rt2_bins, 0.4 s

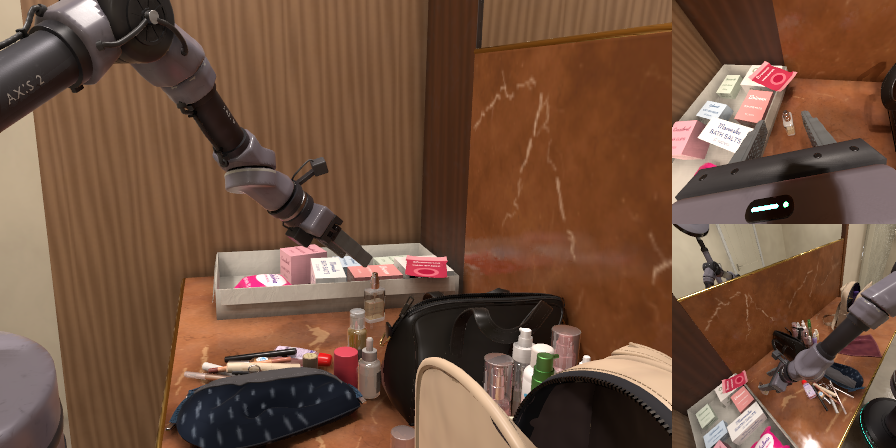R 560 495 141, 70 30 -64, 40 -92 0, 60. Camera 325 -524 443, 19 95 -23, 98 -20 0

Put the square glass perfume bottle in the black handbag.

0 139 136 107 128 128 128 116
